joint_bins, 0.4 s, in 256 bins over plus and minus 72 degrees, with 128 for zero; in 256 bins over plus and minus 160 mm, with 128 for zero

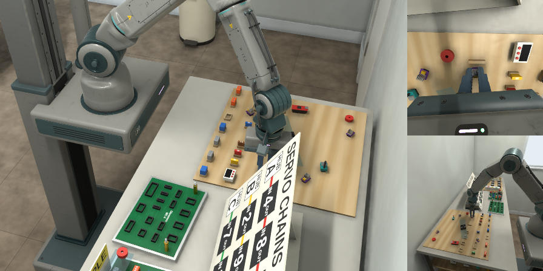R joints -7 41 -26 106 27 39 51, 547 -110 879, 0 -1 -100, -100 -9 0, 11. Torso joints 535. Base. Camera 652 -1046 1835, -21 71 -67, 96 28 0

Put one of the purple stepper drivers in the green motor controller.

125 119 124 130 123 134 124 0 129 128 128 128
